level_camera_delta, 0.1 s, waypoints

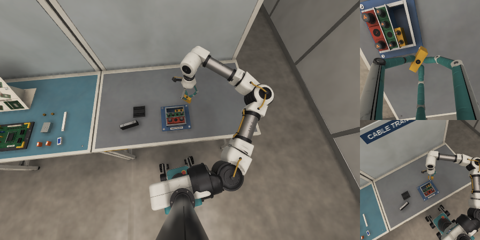R 47 794 478, 0 100 0, 58 0 81, 19, tips 0 -19 200, 11 10 198, -10 9 198. Base. Camera 944, 0 93 36, 100 0 0

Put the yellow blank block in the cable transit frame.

R465500481499473501486t500508498i498496499m503495498 B500500500
